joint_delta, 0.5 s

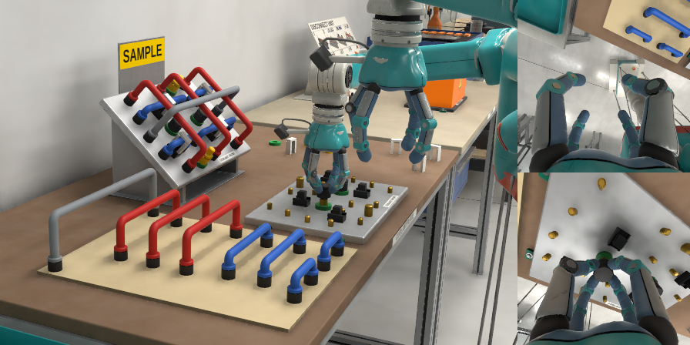R joints 67 48 -61 107 80 -94 -164, 437 -182 56, 0 0 -100, -60 -80 0, 22, tips 0 -17 122, 17 0 123, 0 18 122, -18 0 122. L joints 99 80 -73 112 -67 96 10, 398 299 255, 0 -1 -100, 71 -71 0, 70, tips 0 42 123, 41 0 123, 0 -41 123, -41 0 123. Torso joints 437. Base. Camera 543 1217 477, 1 -96 -27, -100 -2 3

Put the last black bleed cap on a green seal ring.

R495497495496495503495485t500520489i469500479m500472482r530500481 Lt500500500i501500500m500499500r499500500
